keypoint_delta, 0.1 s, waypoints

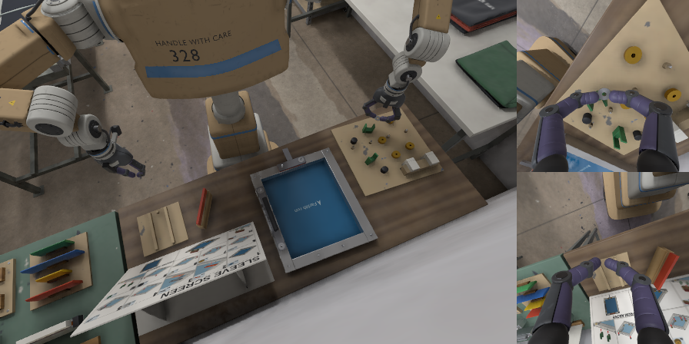R -419 674 309, 0 100 0, 100 0 0, 4, tips 0 -11 146, 0 10 146. L 371 780 549, 0 100 -1, 89 0 -45, 13, tips 0 17 130, 0 -13 130. Base. Camera 836, -6 91 41, 100 7 0

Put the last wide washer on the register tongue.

R500500500505500499496500499i500500500 L440481469489499508512499497t500496498i500508496 B500500501
